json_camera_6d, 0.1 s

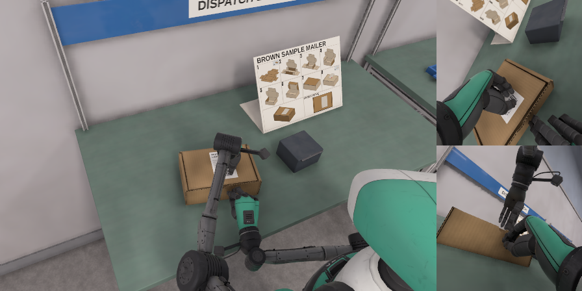R 43 159 1075, -30 -31 90, 12 -95 -29, 0, tips 16 43 123, 24 50 125, 7 49 125, -10 43 56, -22 42 51. L 45 75 1093, -9 74 67, -21 64 -74, 11, tips 15 -34 124, 21 -61 125, 4 -60 126, -13 -59 122, -28 -61 109. Base. Camera 1834, 7 -67 -74
{"right": {"position": [0.043, 0.159, 1.075], "rotation": [-0.948, -0.019, -0.317, 0.117, -0.949, -0.293], "gripper": 0.000, "thumb": [0.016, 0.043, 0.123], "index": [0.024, 0.050, 0.125], "middle": [0.007, 0.049, 0.125], "ring": [-0.010, 0.043, 0.056], "little": [-0.022, 0.042, 0.051]}, "left": {"position": [0.045, 0.075, 1.093], "rotation": [0.975, 0.201, -0.098, -0.207, 0.641, -0.739], "gripper": 0.011, "thumb": [0.015, -0.034, 0.124], "index": [0.021, -0.061, 0.125], "middle": [0.004, -0.060, 0.126], "ring": [-0.013, -0.059, 0.122], "little": [-0.028, -0.061, 0.109]}, "base": [0.000, 0.000, 0.000]}

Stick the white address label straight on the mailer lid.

{"right": {"position": [0.043, 0.158, 1.076], "rotation": [-0.948, -0.019, -0.317, 0.116, -0.950, -0.291], "gripper": 0.000, "thumb": [0.017, 0.058, 0.117], "index": [0.021, 0.042, 0.122], "middle": [0.005, 0.042, 0.120], "ring": [-0.010, 0.043, 0.056], "little": [-0.021, 0.041, 0.052]}, "left": {"position": [0.041, 0.073, 1.102], "rotation": [0.975, 0.200, -0.097, -0.205, 0.637, -0.743], "gripper": 0.017, "thumb": [0.015, -0.035, 0.125], "index": [0.022, -0.068, 0.127], "middle": [0.003, -0.064, 0.127], "ring": [-0.013, -0.059, 0.122], "little": [-0.028, -0.061, 0.109]}, "base": [0.000, 0.000, 0.000]}
